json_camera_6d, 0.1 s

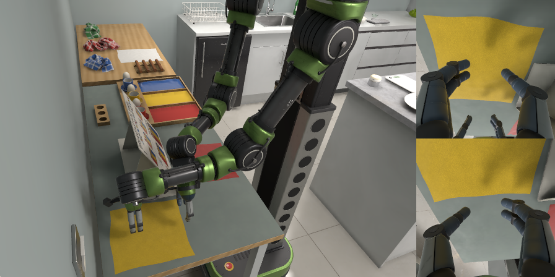R -79 247 1026, -7 79 60, -31 -59 74, 55, tips 0 -36 146, 12 35 147, -12 36 147. L -241 267 972, -7 80 60, -31 -59 75, 55, tips 0 37 146, 12 -35 147, -12 -35 147. Base. Camera 1685, 8 -80 -60
{"right": {"position": [-0.079, 0.247, 1.026], "rotation": [-0.947, 0.134, -0.293, -0.314, -0.592, 0.743], "gripper": 0.055, "thumb": [0.000, -0.036, 0.146], "index": [0.012, 0.035, 0.147], "middle": [-0.012, 0.036, 0.147]}, "left": {"position": [-0.241, 0.267, 0.972], "rotation": [-0.949, 0.129, -0.287, -0.306, -0.588, 0.749], "gripper": 0.055, "thumb": [0.000, 0.037, 0.146], "index": [0.012, -0.035, 0.147], "middle": [-0.012, -0.035, 0.147]}, "base": [0.000, 0.000, 0.000]}

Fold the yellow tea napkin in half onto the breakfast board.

{"right": {"position": [-0.107, 0.273, 1.026], "rotation": [-0.957, 0.110, -0.269, -0.281, -0.592, 0.756], "gripper": 0.055, "thumb": [0.000, -0.037, 0.146], "index": [0.012, 0.035, 0.147], "middle": [-0.012, 0.035, 0.147]}, "left": {"position": [-0.272, 0.291, 0.976], "rotation": [-0.958, 0.099, -0.267, -0.273, -0.592, 0.758], "gripper": 0.056, "thumb": [0.000, 0.037, 0.146], "index": [0.012, -0.035, 0.147], "middle": [-0.012, -0.035, 0.147]}, "base": [0.000, 0.000, 0.000]}
